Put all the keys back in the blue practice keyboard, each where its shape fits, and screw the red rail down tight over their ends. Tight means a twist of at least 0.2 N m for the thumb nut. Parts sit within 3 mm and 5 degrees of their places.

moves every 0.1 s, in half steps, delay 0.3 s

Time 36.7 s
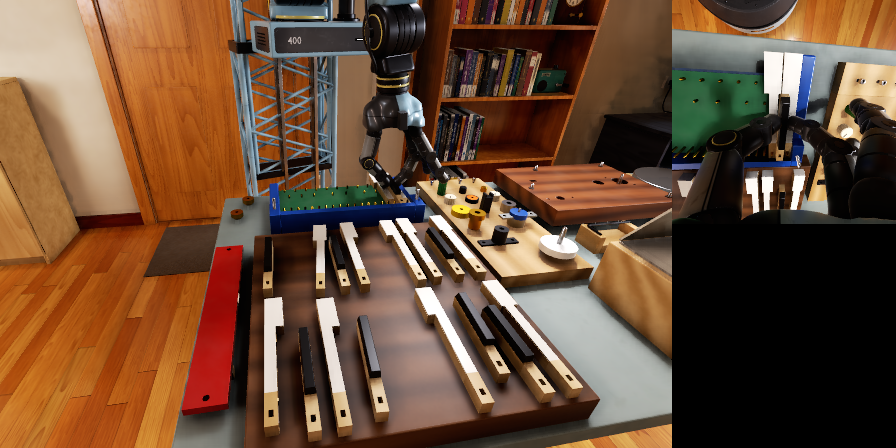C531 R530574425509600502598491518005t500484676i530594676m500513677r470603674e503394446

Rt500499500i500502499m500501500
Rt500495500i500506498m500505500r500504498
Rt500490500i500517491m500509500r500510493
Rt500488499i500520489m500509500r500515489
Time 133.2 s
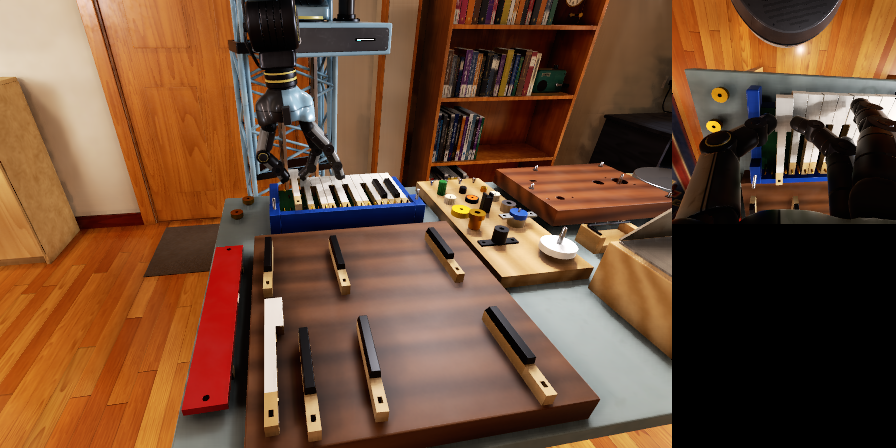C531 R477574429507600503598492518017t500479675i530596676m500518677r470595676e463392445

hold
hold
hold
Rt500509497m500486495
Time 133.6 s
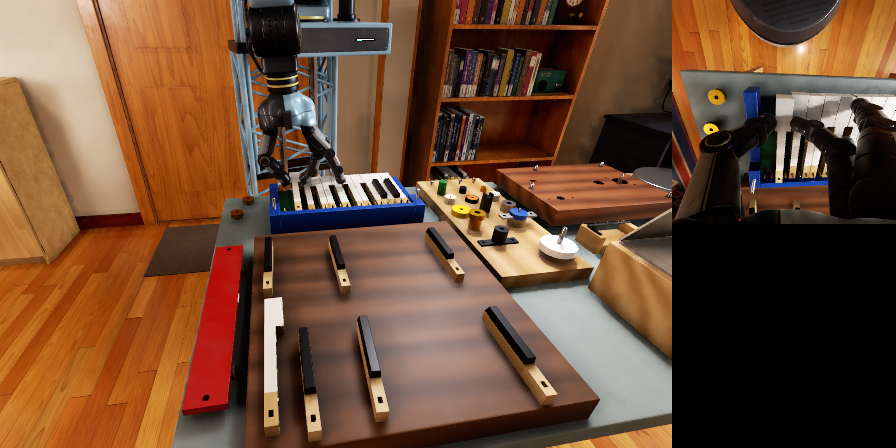C531 R477575429507600503598493516017t500478675i530596676m500518677r470595676e464392444

Rt500503499m500495499
Rt500499500m500501500
hold
hold
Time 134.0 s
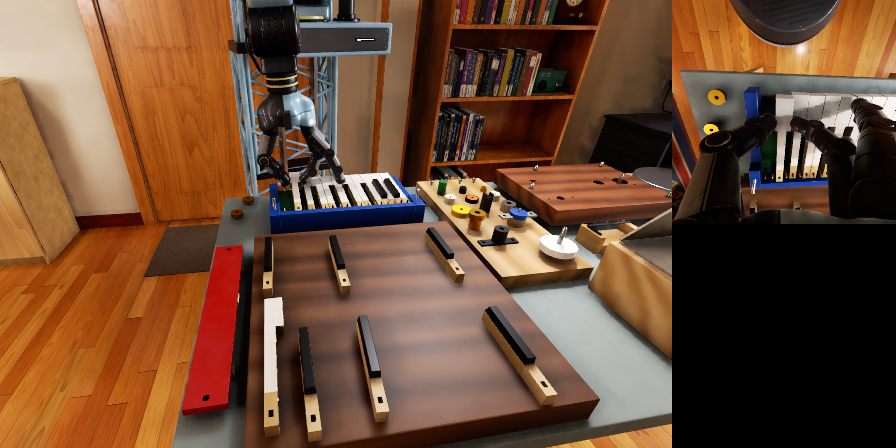C531 R477575429507600503598493516017t500478675i530596676m500519678r470595676e464392444

Rt500499500m500501500
Rt500497500i500502499m500503500r500502499
Rt500496500m500504500
Rt500497500m500504500
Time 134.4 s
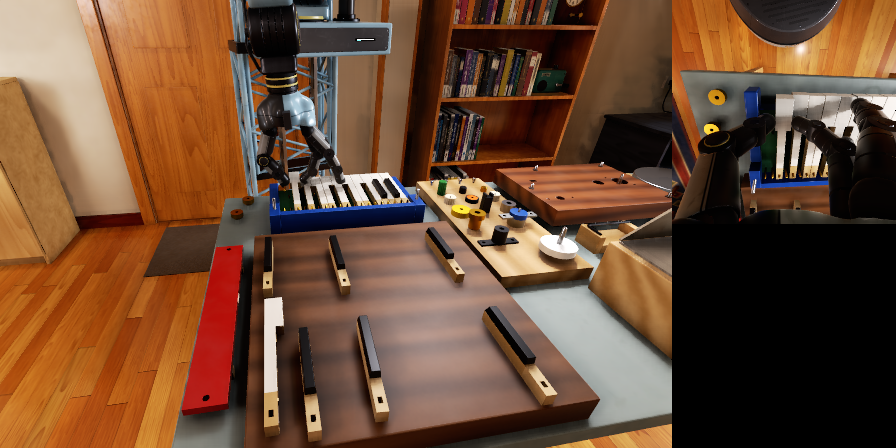C531 R477575429507600503598493516020t500477676i530596676m500520678r470595676e464392444

Rt500499500m500502500
R500498500t500501500
R500484500t500501500i500509495r500510495
R500470496t500500499i500516490r500514492
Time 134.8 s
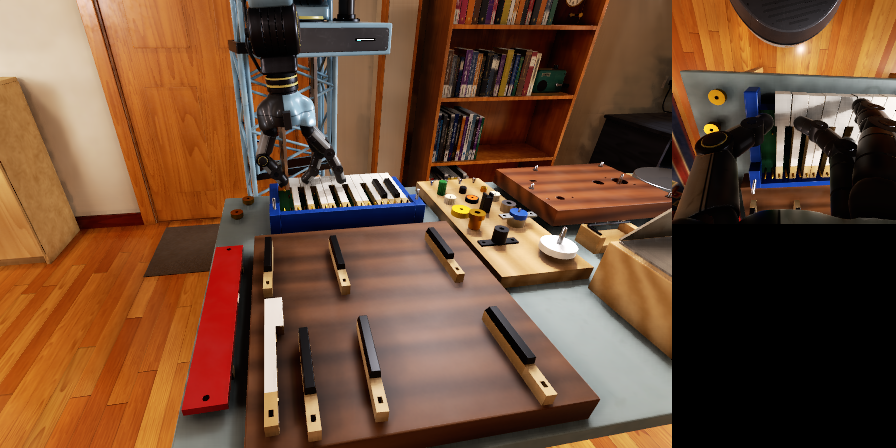C531 R477575429507600503598493516028t500473676i530597676m500524678r470596675e464392444

R502460471t500499500i500516490m500501500r500516491
R502462440i500516489r500513491
R504476413i500512491r500511493
R503494399i500509493r500509493e505518480
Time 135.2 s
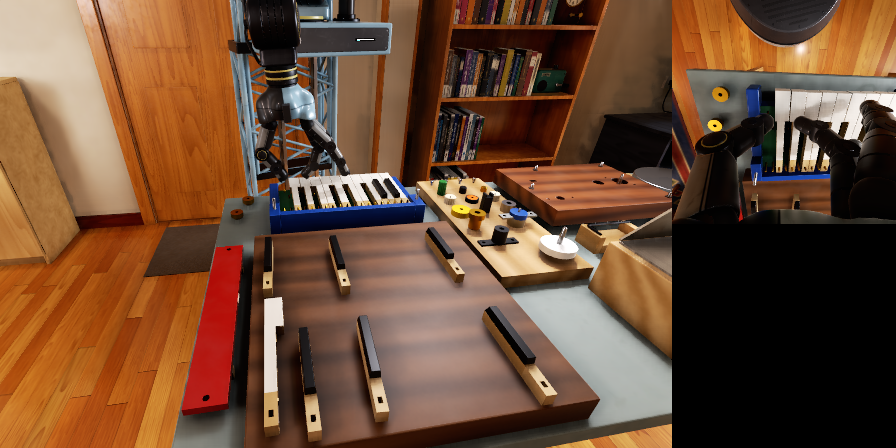C531 R477570426507600503598493516027t500474675i530611668m500524678r470609668e464388448

R503502392r500507494e506528471
R504502390i500503498e504530470
R503500392498500499500e503532469
R503500392e501534468
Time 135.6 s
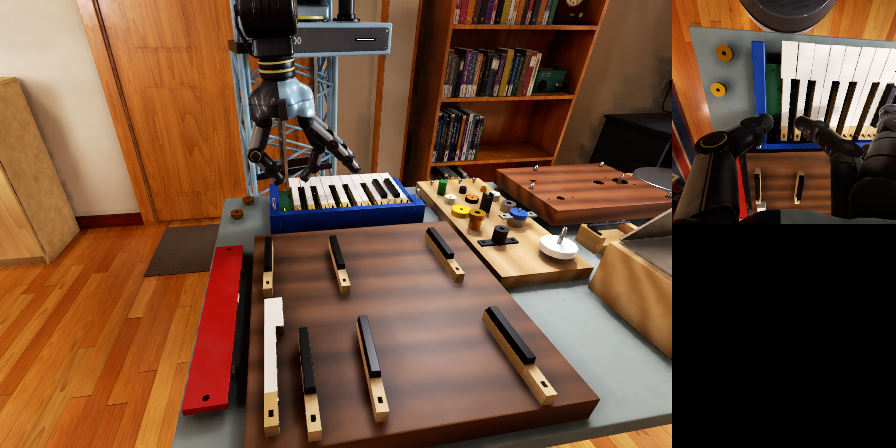C531 R478567406507600504598493516029t500473675i530624658m500525678r470622659e464391446

R503502392i500501499
R503500392497500501500r500501500
R503500392
R502500393
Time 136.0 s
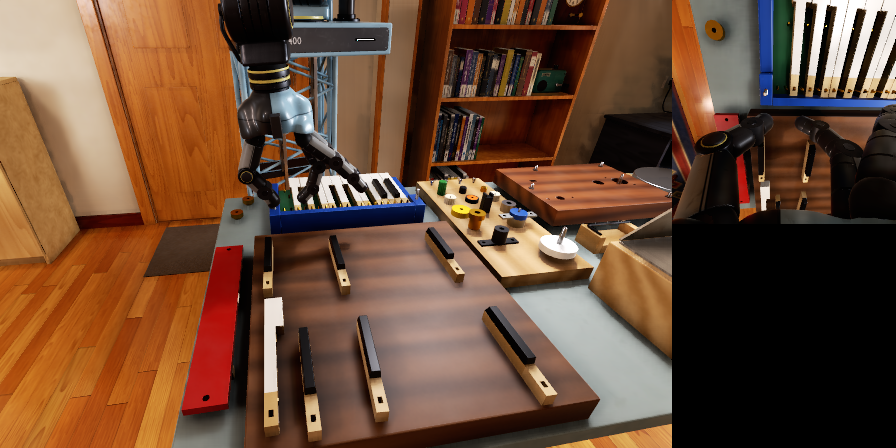C531 R479567386507600504598492516028t500473675i530623659m500525678r470624657e465396440

R504502394
R505502393497500498500
R503500392
R500500392
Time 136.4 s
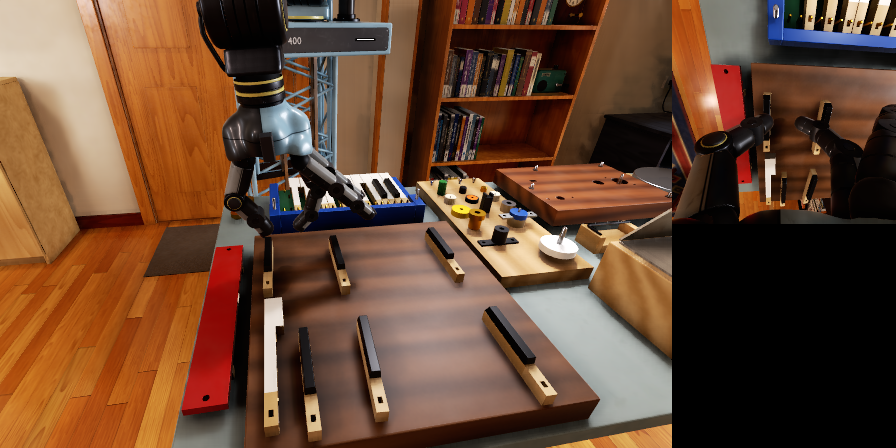C531 R479567363507600503598492516028t500473675i530623659m500525678r470625657e465406433

R503502396
R504506406
R502514436
R501522468
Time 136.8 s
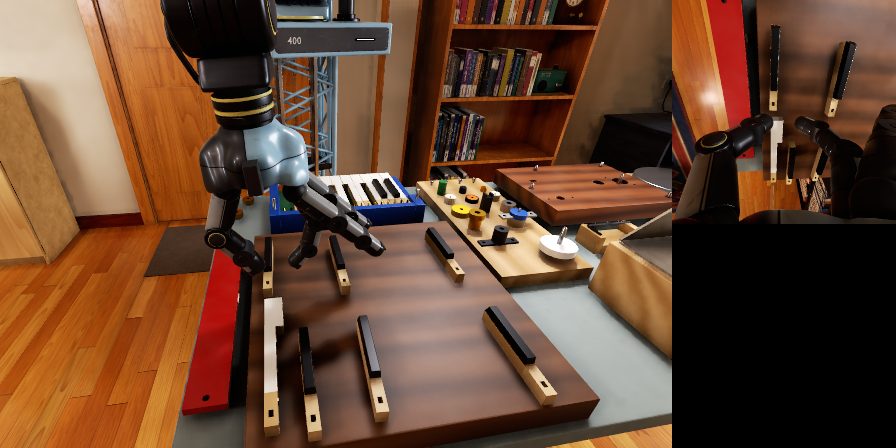C531 R480567337508600503598492516028t500473675i530623659m500525678r470625657e466423423

R502516489
hold
R500498500497498501500
R499500502
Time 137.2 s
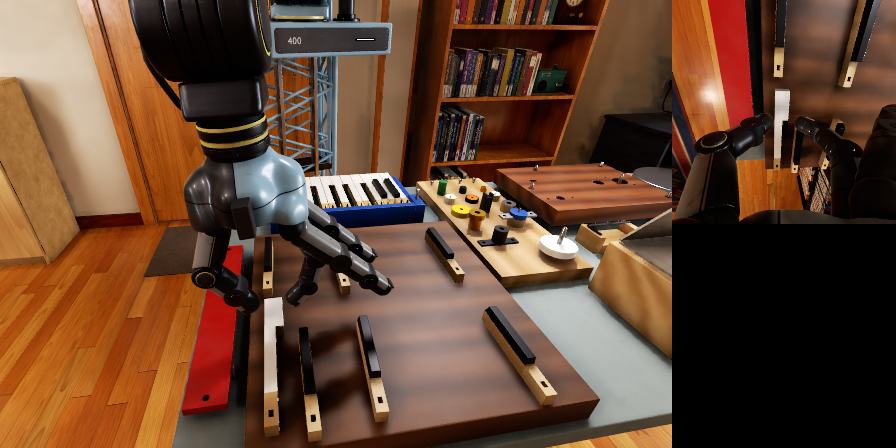C531 R481570328508600503598492516028t500473675i530623659m500525678r470625657e466431419

hold
hold
hold
R499506502
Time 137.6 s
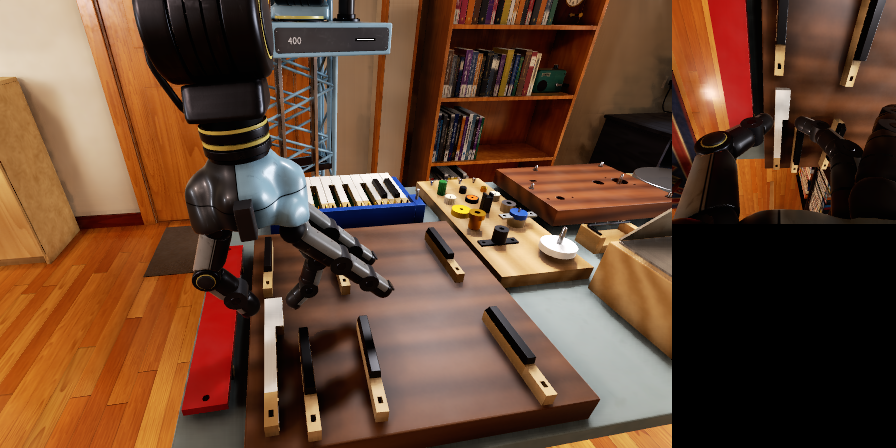C531 R481570328508600502598492517028t500473675i530623659m500525678r470625657e466432419

R498514503
R498518503
R498518503
R499520502
R499522502
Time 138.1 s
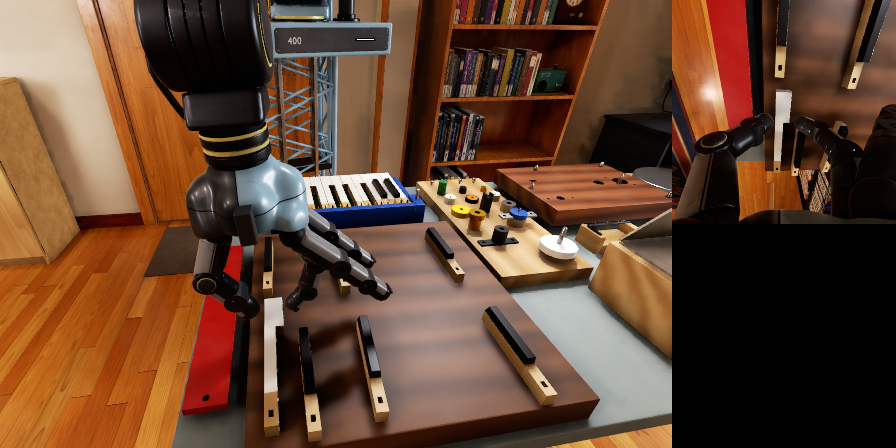C531 R480572328508600502598492517028t500473675i530623659m500525678r470625657e466432418

R500518500
R500510500
R500504500
hold
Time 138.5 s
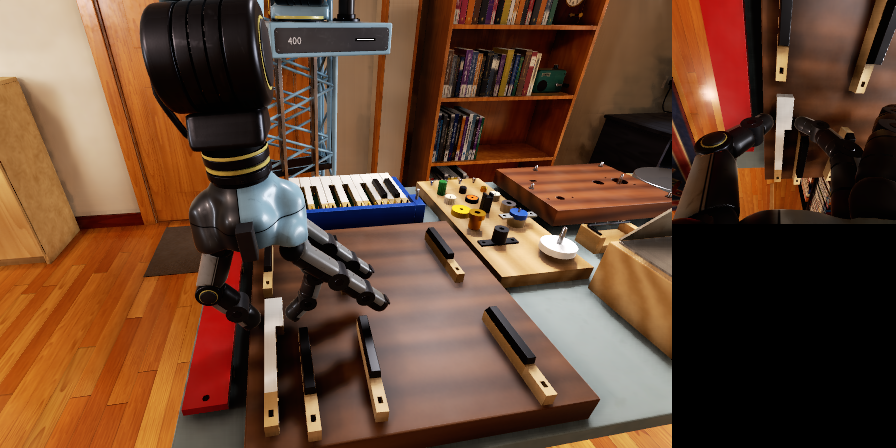C531 R480577329508600502598492517028t500473675i530623659m500525678r470625657e466435417

hold
R502502501t500502501m500498501
Rt500504500m500496500
Rt500504500m500496500
Rt500505500m500495500
Rt500505500m500495500
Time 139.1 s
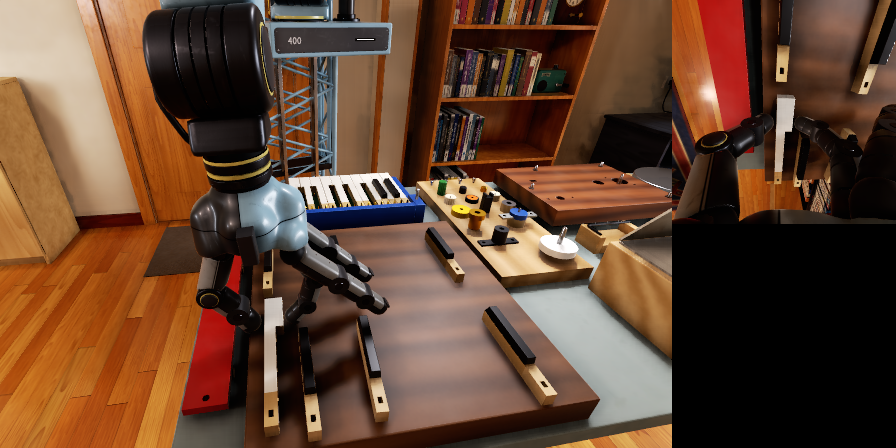C531 R480577328507600501598492517027t500474676i530623659m500524678r470625657e466436417

Rt500501500m500499500
Rt500504498i500500499m500492497r500498502
Rt500509496i500496503m500485493r500494505
Rt500512495i500493506m500481492r500492507
Ri500493505r500492506
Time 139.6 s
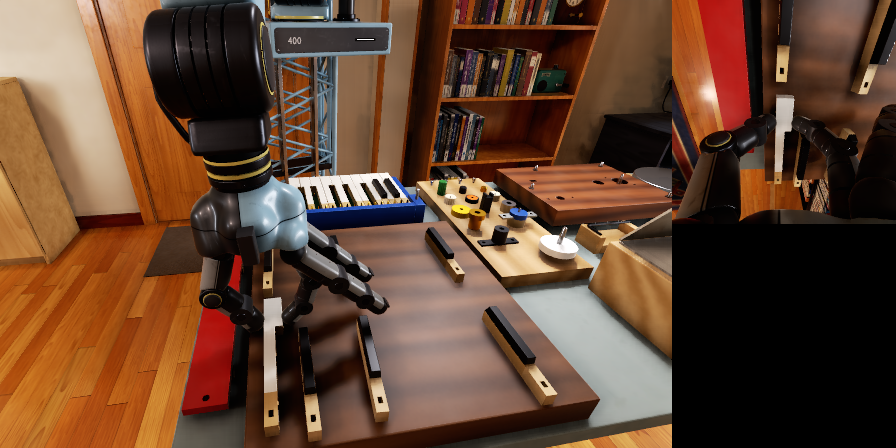C531 R480577328507600501598492517020t500477676i530623659m500521679r470625657e466436417

R500492500t500512496i500495504m500482493r500492506
R500476500i500495503r500492506
R499452506i500494504r500492505e503464514
R498428515r500492505e506440525
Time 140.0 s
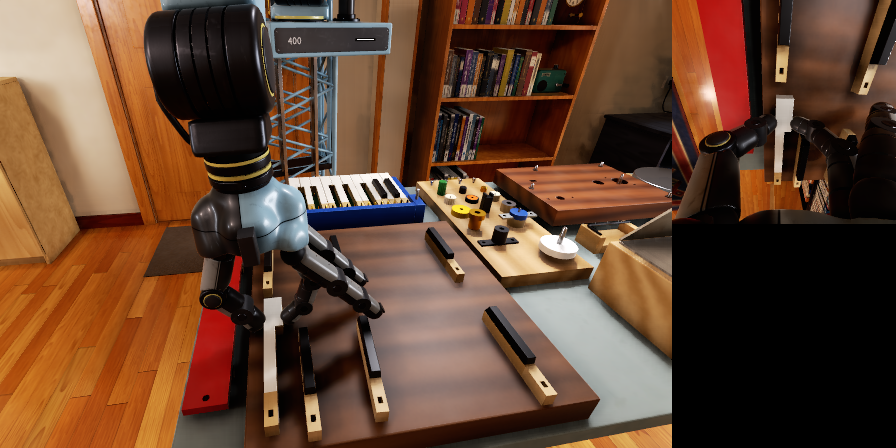C531 R480577329508600501598492517017t500478675i530614666m500519677r470617663e466436417

R495432542i500494503r500494504
R494458578r500493504
R491486607i500496502r500495503
R491494614i500494503r500497501
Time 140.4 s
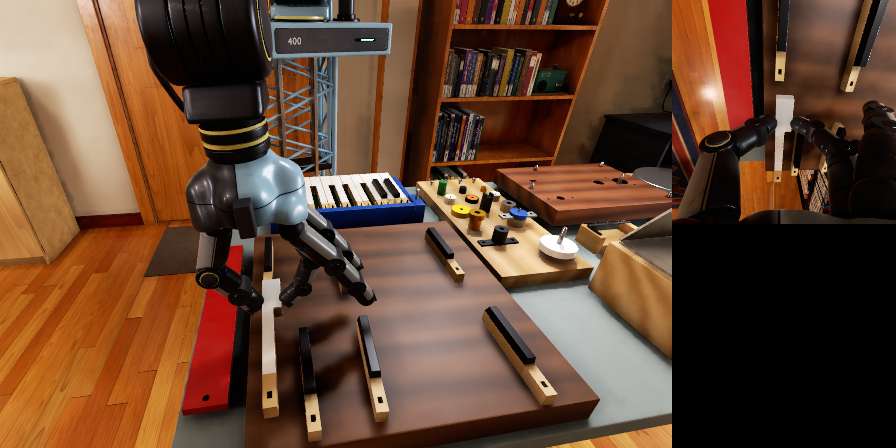C531 R480568330508600501598492517017t500479675i530607670m500519677r470607670e467428420

R490498616503500499500i500494503r500498501
R490498616
R490500616i500496501r500497501
R491498614
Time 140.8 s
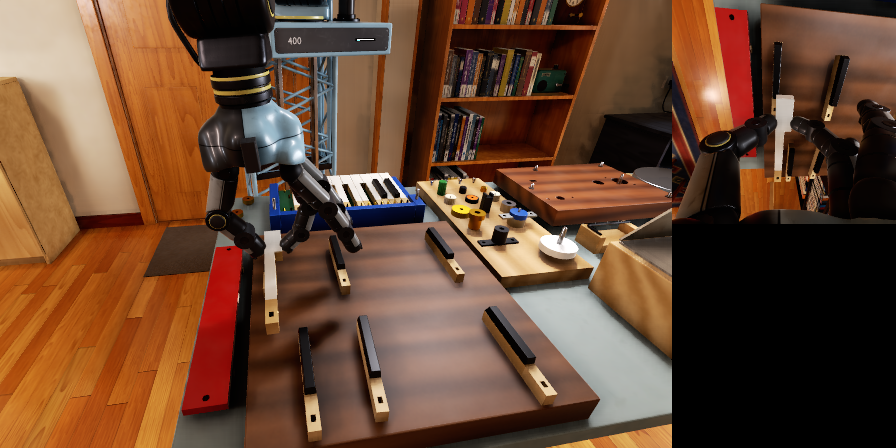C531 R478563353508600501598492517017t500479675i530600674m500519677r470601674e464408432

R491498614
R491498614504500500500r500497501
R491500614
R491500614
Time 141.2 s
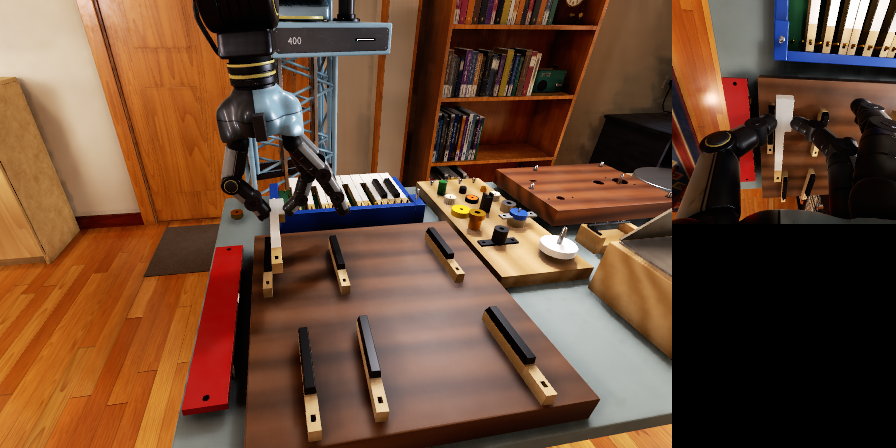C531 R476563374508600501598492517017t500479675i530595676m500519677r470598675e462399439

R491500614
R490498616
R491502610
R491506602
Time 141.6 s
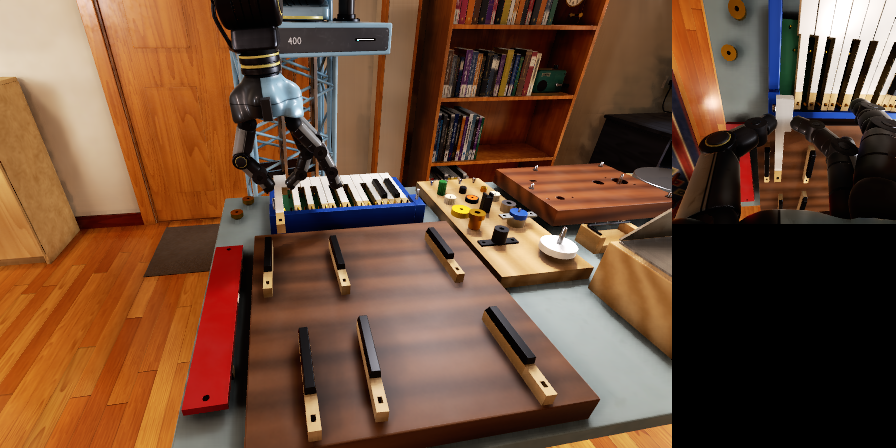C531 R474563399508600502598492517017t500479675i530595676m500519677r470595676e460390447

R493518576
R497530540
R500530512
R500518500502500501500
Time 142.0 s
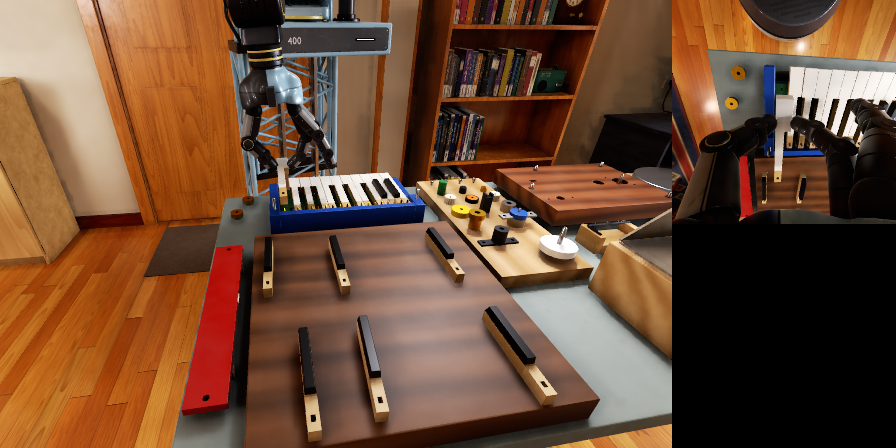C531 R472563422508600502598492517017t500479675i530595676m500519677r470595676e458384453

R500506500
hold
hold
hold
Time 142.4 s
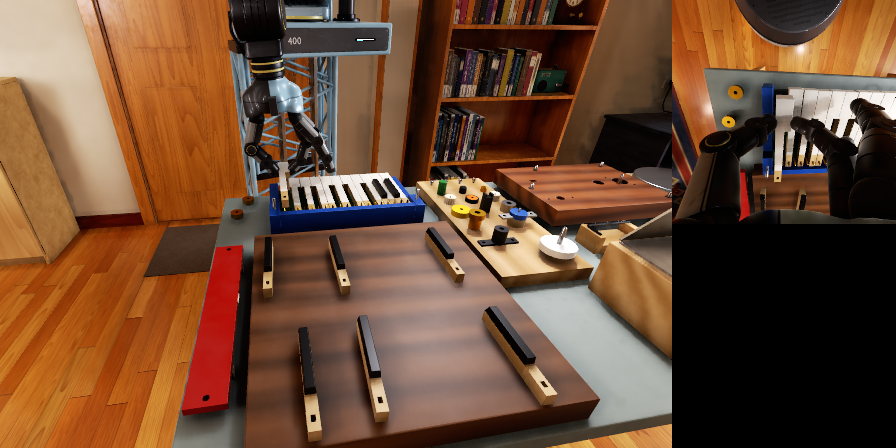C531 R472569427508600503598492517017t500479675i530595676m500519677r470595676e458387450

hold
hold
R496502502501500503500
R495506504
R498510503499498502500
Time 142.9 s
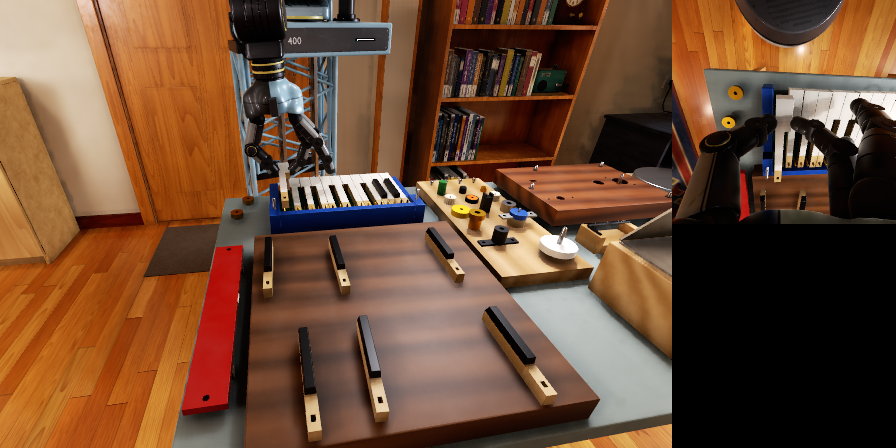C531 R472569427507600503598492517017t500479675i530595676m500519677r470595676e459387450

R497512501
R498514499499500502500
R501518498
R502518501
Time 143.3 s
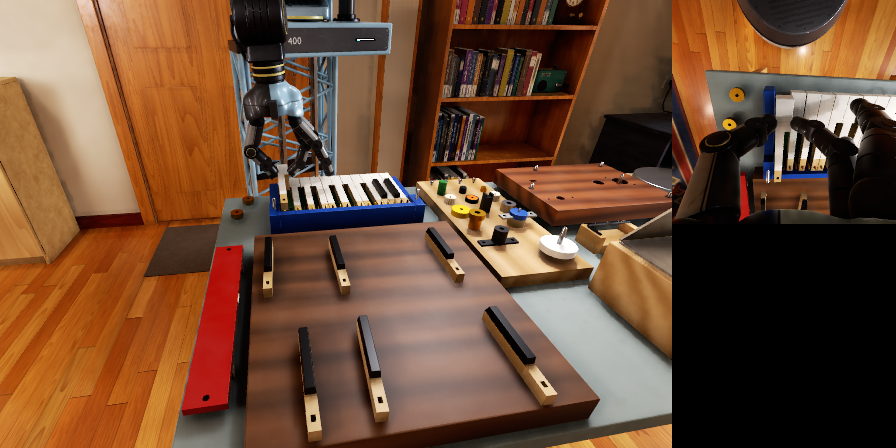C531 R471571428506600503598493518017t500479675i530595676m500519677r470595676e460389448

R500516500
R501510498500502500500
R503504499
hold
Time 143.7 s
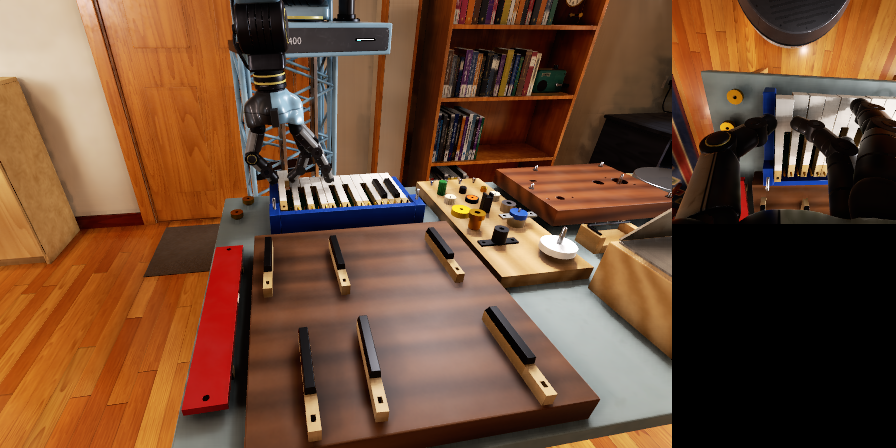C531 R471574428505600503598494518017t500479675i530595676m500519677r470595676e461391445

R502502501
hold
hold
Rt500506498m500491497
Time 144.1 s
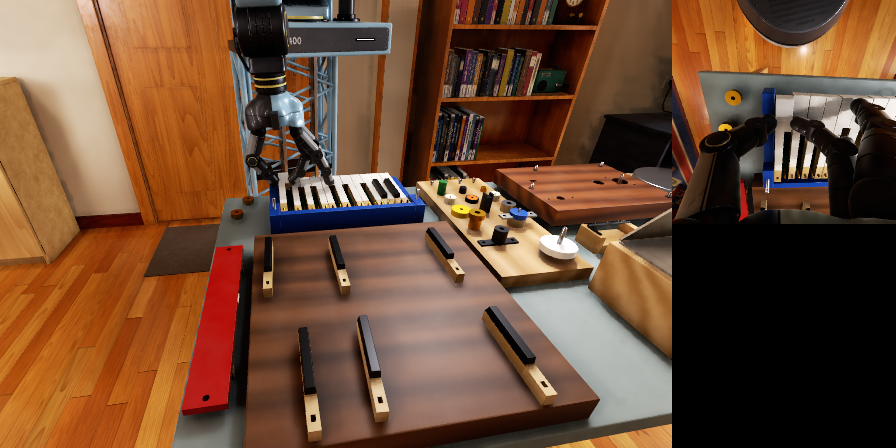C531 R471575428506600503598494517017t500478675i530595676m500518677r470595676e462392444

Rt500501500m500500501
Rt500499500m500501500
hold
Rt500500499m500501500
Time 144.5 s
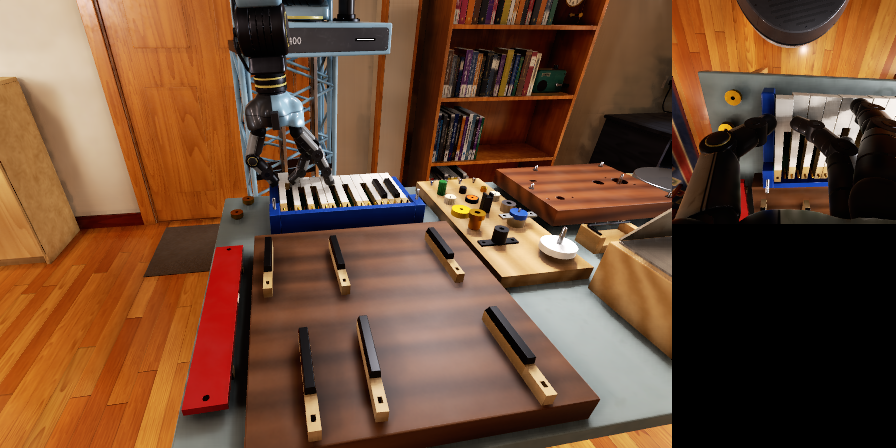C531 R471575428506600503598494517017t500478675i530595676m500518677r470595676e462392444

Rt500499499i500502499m500502500r500502499
Rt500498499m500504500
Rt500498500m500505501
Rm500505501
hold
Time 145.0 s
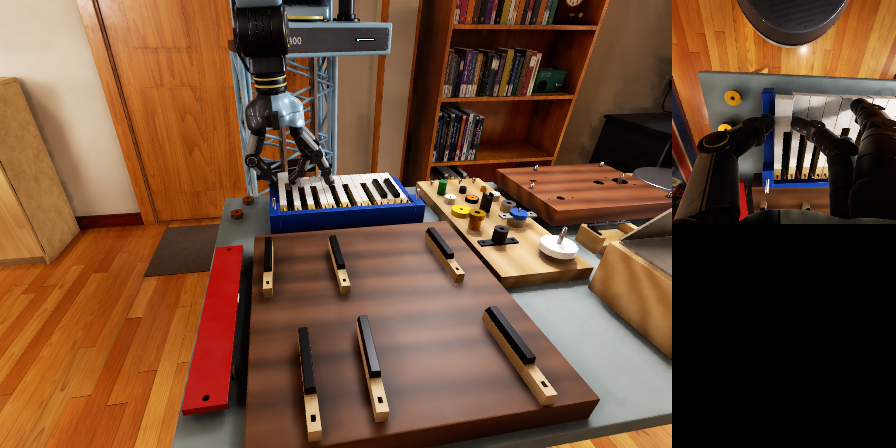C531 R471575428506600503598494517021t500475675i530595675m500520676r470596676e462392444

R500492500m500504501
R500476500
R512464491i500510495m500501501r500510495
R533458473i500515492r500516491
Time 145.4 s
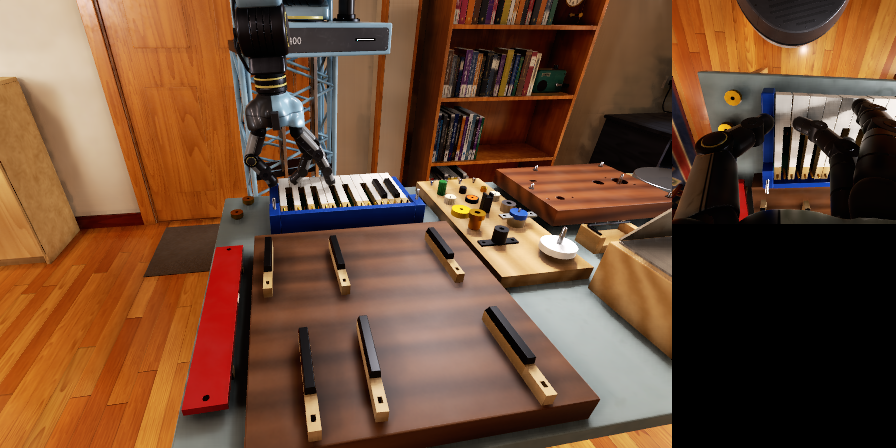C531 R471575428506600503598494517025t500474675i530596675m500522676r470597675e462392444

R556468455i500521487r500516490e541482513
R573484442501500498500t500499500i500517488r500515490e553500495
R580498434i500512491r500512491
R584502432499500497500i500507495r500509493
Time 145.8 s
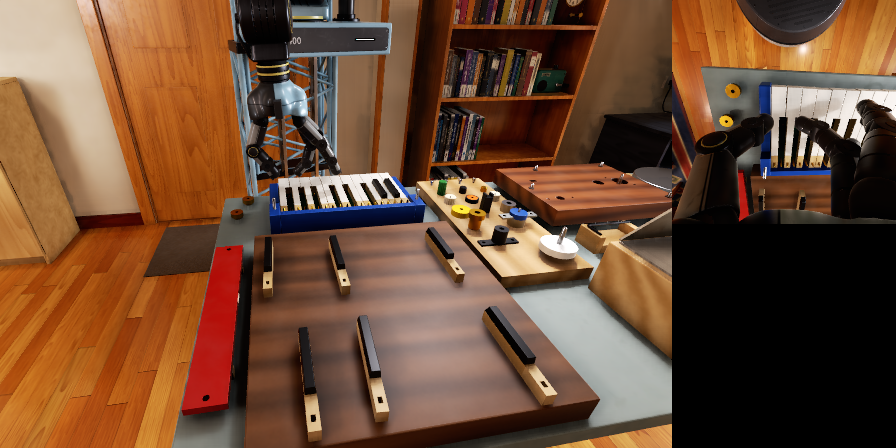C531 R475569425506600503598494517028t500474675i530605671m500525678r470605671e464387449

R583502434i500504497
R583500434r500503497
R583500434498500499500
R584500432i500503497
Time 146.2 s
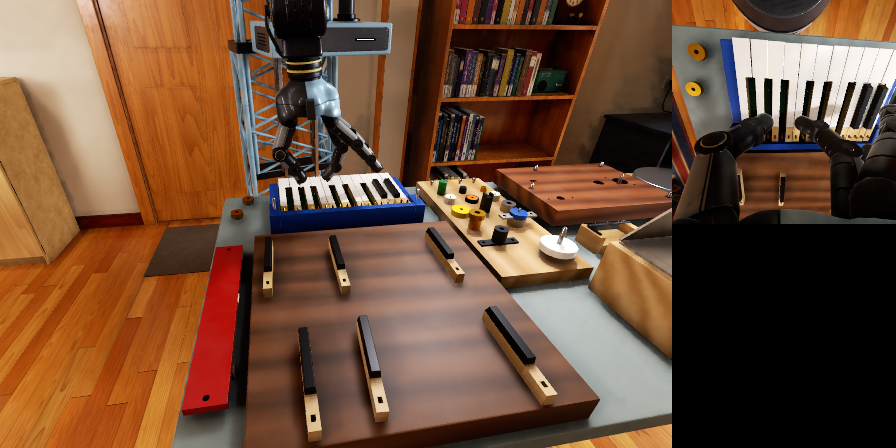C531 R491567412507600503598493517028t500473675i530623658m500525678r470621660e475389447

R583500434499500497500
R583500434e548528483
R581500433497500498500
R586500433497500498500
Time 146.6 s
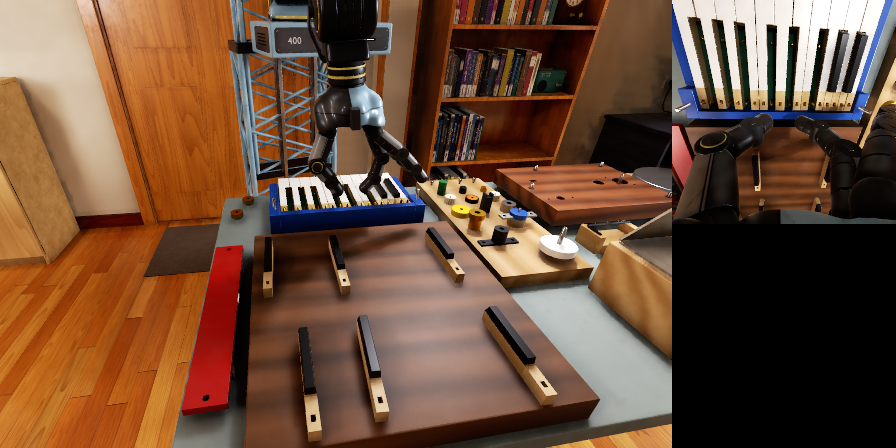C531 R509567398507600503598493516029t500473675i530622660m500525678r470624657e486394443

R582500435
R579502436499500497500
R564508450
R539516470
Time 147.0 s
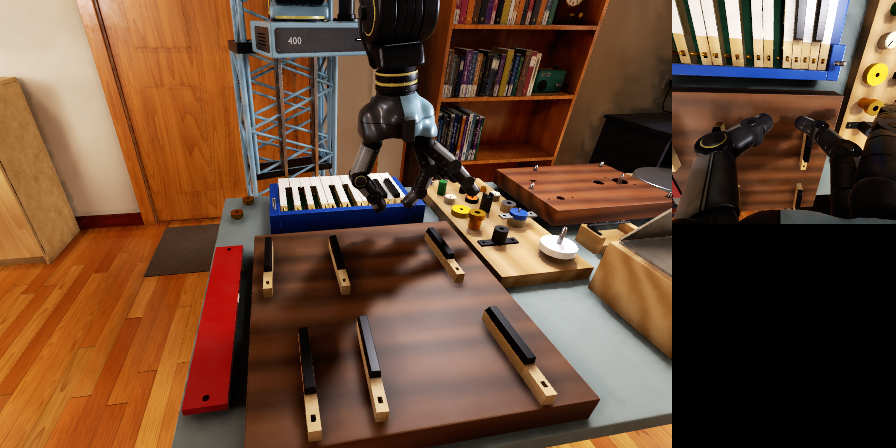C531 R529567382508600502598491516029t500473675i530622659m500525678r470624657e499402438

R516518486
R505508496
hold
hold
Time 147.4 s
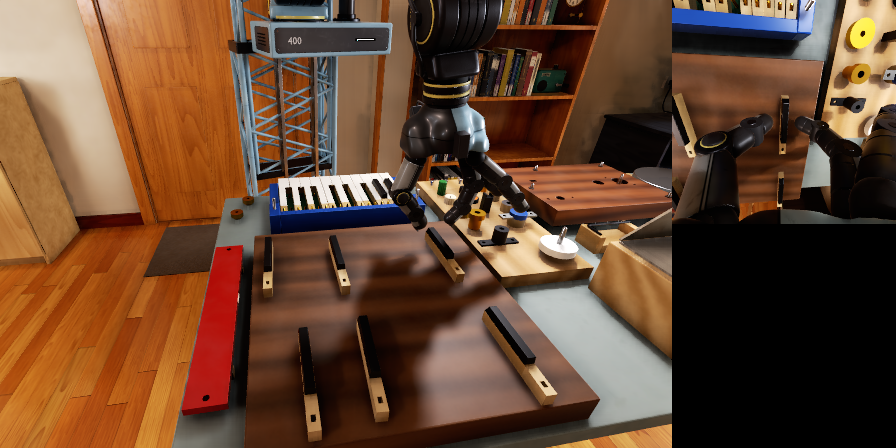C531 R540568373509600503598491516029t500473675i530622659m500525678r470624657e504408435

R500500500
hold
hold
hold
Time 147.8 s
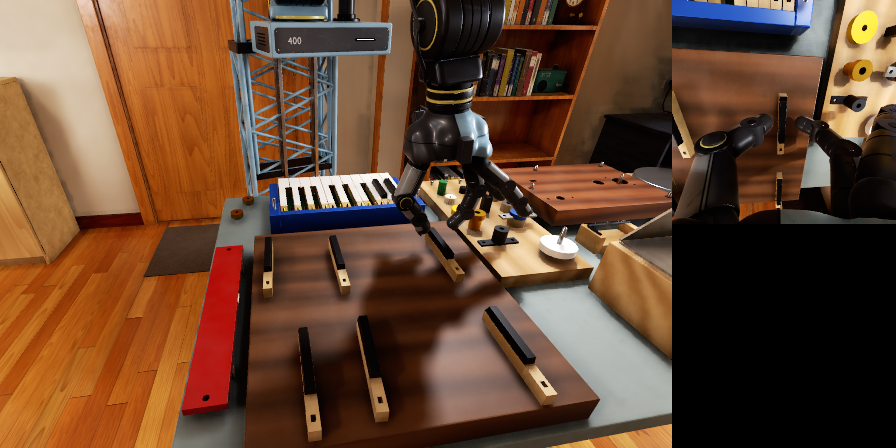C531 R541569373509600502598490516029t500473675i530622659m500525678r470624657e504409434

Rt500502500i500502498m500497500
Rt500504500m500495500
hold
Rt500504500m500497500
Rm500495499r500499501
Rt500500501m500499500r500501500
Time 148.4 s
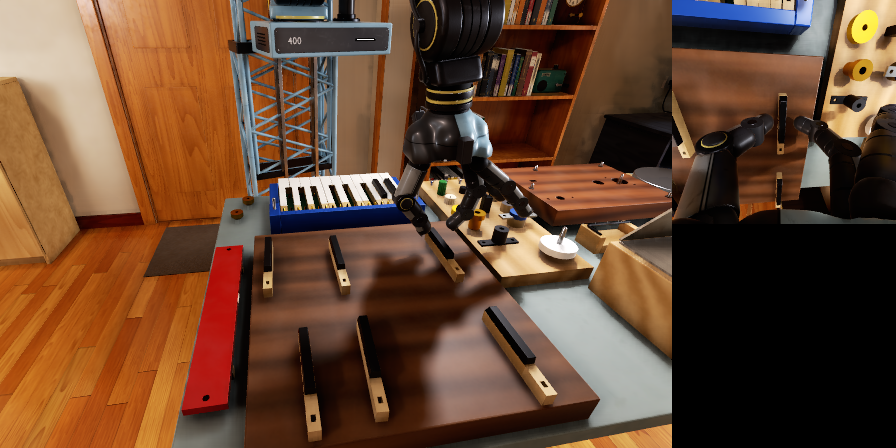C531 R541570372509600502598490516025t500474675i530622660m500523678r470624657e504409434

R501504498t500501500m500498499
R502510497i500504496m500501500
R503518495t500501500
R502522497i500505496m500502501
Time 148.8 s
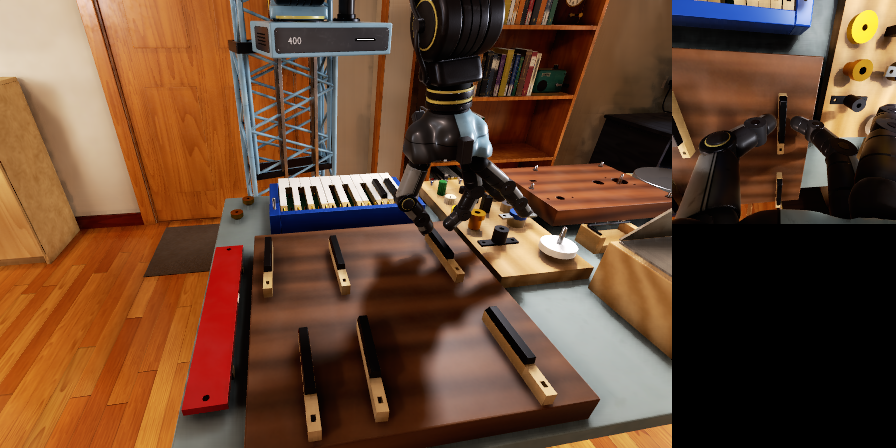C531 R541570373509600502598490516017t500478675i530621660m500518678r470625657e504409434

R500520500
R499516502i500503497
hold
R498502499
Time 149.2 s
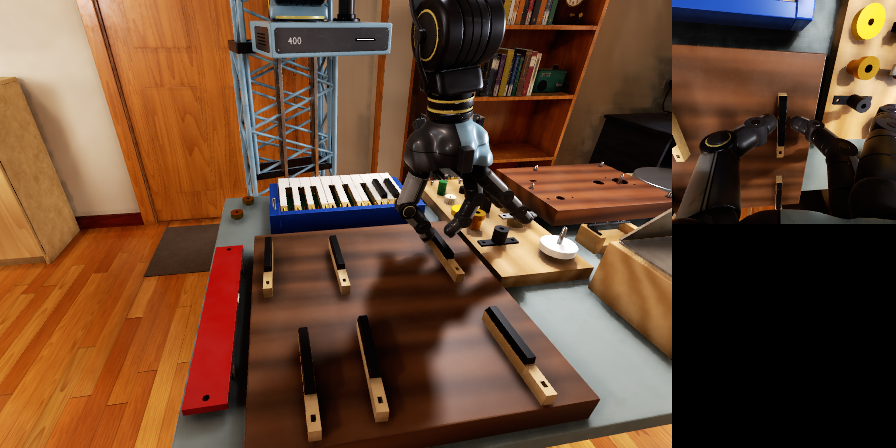C531 R542573372509600502598490516017t500478676i530622659m500519678r470625656e505412433

hold
R500500500
hold
Rt500503500m500496500
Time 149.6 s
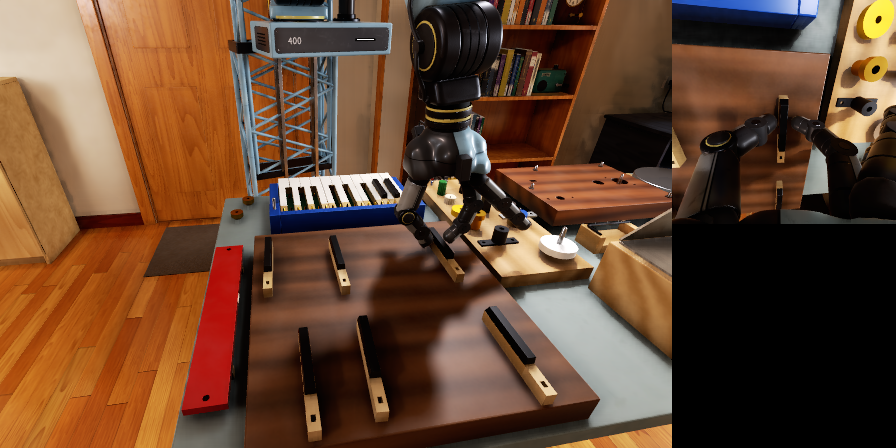C531 R541575372509600502598490516018t500478676i530625656m500520678r470625657e505413432

Rt500504500m500495500
Rt500504500m500495500
Rt500504500m500495500
Rt500504500m500495500
Rt500499500m500499500
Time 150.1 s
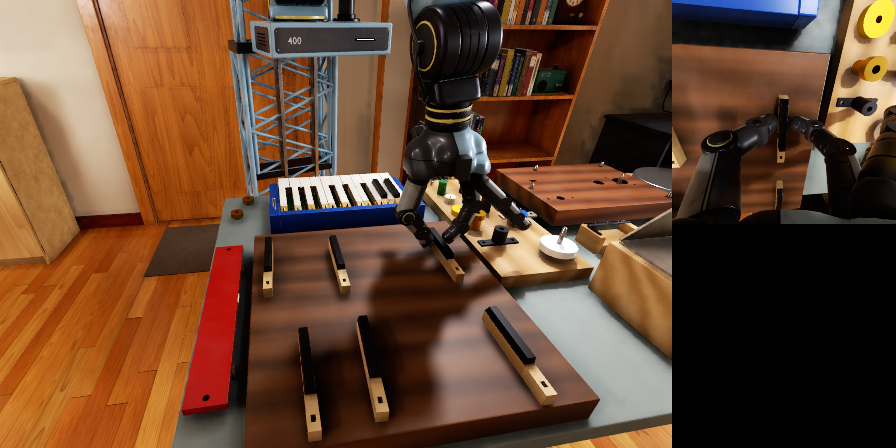C531 R541575372509600502598490516012t500481676i530625656m500516678r470625657e505413432

Rt500504499i500498502m500493497r500498501
Rt500508497i500493506m500487494r500495505
Rt500512495i500493506m500483492r500493506
Ri500492506r500492506
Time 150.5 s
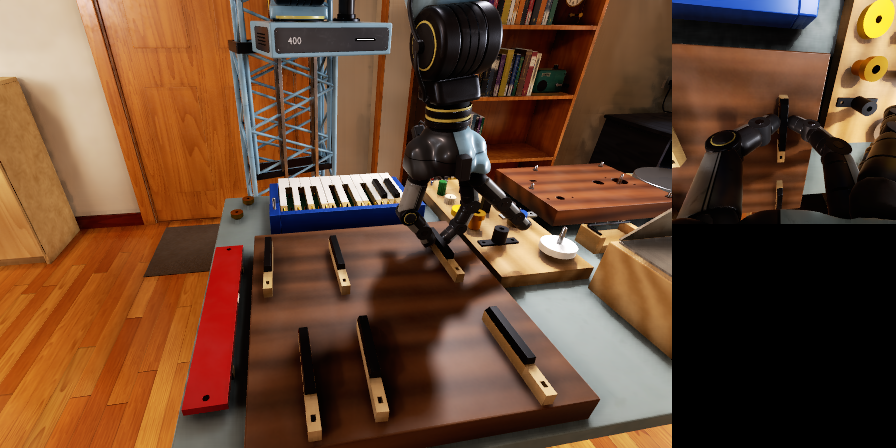C531 R541575372509600502598490516008t500482676i530625657m500513678r470624657e505413432

R500492500i500492506m500483493r500492506
R500478500i500492506r500492506
R497458505t500511496i500492505r500492505
R493440515i500492505r500492505
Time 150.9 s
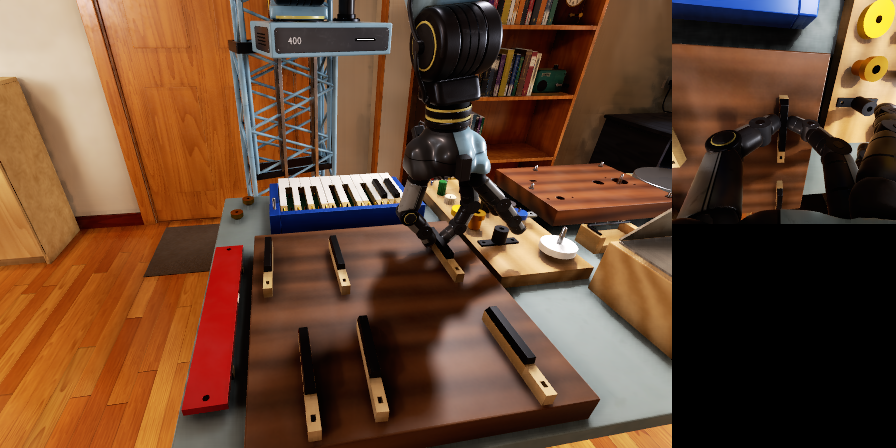C531 R541575372509600502598490516005t500484675i530615664m500512678r470615665e505413432

R483442536i500492505r500492505
R466466566i500492505r500492505
R456488588500500500500i500492505r500492505e481448538
R453496596
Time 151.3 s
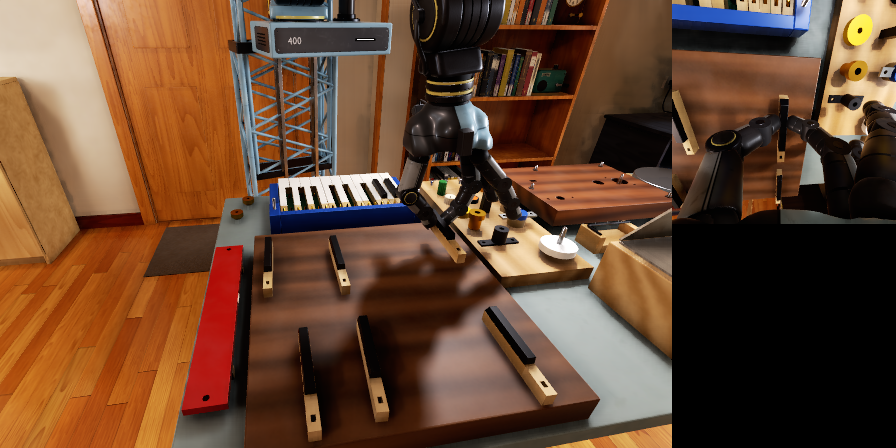C531 R540564375510600502598490516005t500484675i530606671m500512678r470606671e502404438

R453498596500500500500
R453500596
R454500594i500501499r500500499
R454498594
